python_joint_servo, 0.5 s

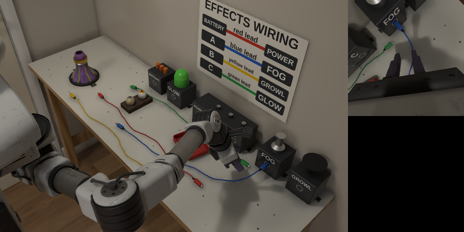R joints 86 109 -94 111 -101 63 62, 737 -293 90, 43 -26 -86, -51 -86 0, 27. Torso joints 505. Base. Camera 130 -705 923, 48 57 -67, 76 -65 -1
arm.servo_j([1.504, 1.899, -1.648, 1.931, -1.756, 1.098, 1.078])
arm.gripper.move(0.027)
torso.move(0.505)
base.move(0.000, 0.000, 0.000)

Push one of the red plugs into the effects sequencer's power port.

arm.servo_j([1.413, 1.896, -1.614, 2.077, -1.818, 1.495, 1.819])
arm.gripper.move(0.032)
